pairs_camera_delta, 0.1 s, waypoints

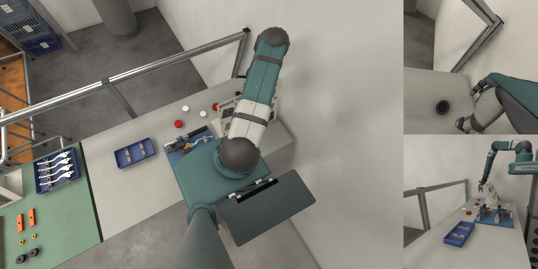R 294 -339 1072, -2 42 91, 33 -85 40, 38, tips 15 11 124, 15 83 125, 7 44 74. Base. Head -25 68. Camera 1002, 0 -37 -93

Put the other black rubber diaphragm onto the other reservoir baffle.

position x=-7 y=+12 z=+59 rotation rx=+0.5 ry=+0.4 rz=+1.1 grip=+1 thumb thumb_x=+0 thumb_y=+0 thumb_z=+0 index index_x=+0 index_y=+0 index_z=+0 middle middle_x=+0 middle_y=+0 middle_z=+0 | base forward=+0 left=+0 turn_left=+0.0 | head pan=+0.2 tilt=-0.3
